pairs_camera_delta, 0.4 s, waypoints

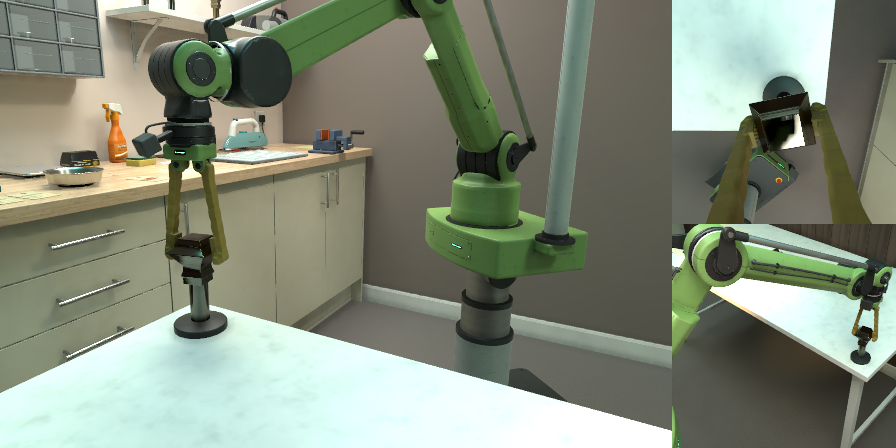R -206 40 708, -1 97 24, -96 -8 28, 62. Camera 332, 1 -97 -24

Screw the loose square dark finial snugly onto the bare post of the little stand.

position x=+0 y=+0 z=+0 rotation rx=+0.0 ry=+0.8 rz=+0.1 grip=+34
